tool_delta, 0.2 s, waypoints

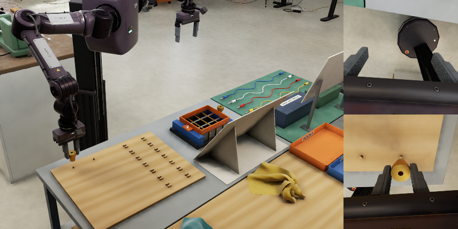R -345 878 1122, 0 100 0, -73 0 -69, 31. L 97 584 1669, 0 100 1, -71 1 -70, 110. Base. Camera 962, 2 52 85, 100 -5 0

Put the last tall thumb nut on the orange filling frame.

R500498490500501494469 L500500500 B500500500
